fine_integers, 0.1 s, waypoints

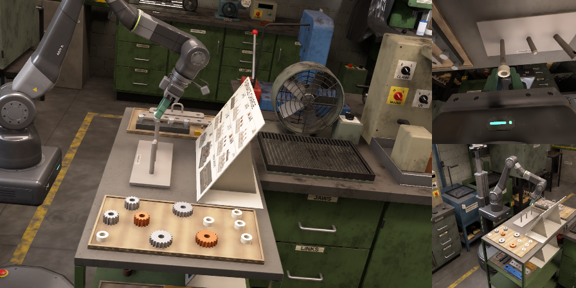R 485 90 149, -42 -1 -91, 2 -100 1, 27. Base. Camera 540 -1416 737, 9 91 -41, 99 -3 13
48472,8980,14864,30577,213,-6804,2668,0,0,0

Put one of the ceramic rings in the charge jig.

48430,9105,14404,30599,210,-6803,1906,59,-80,-9
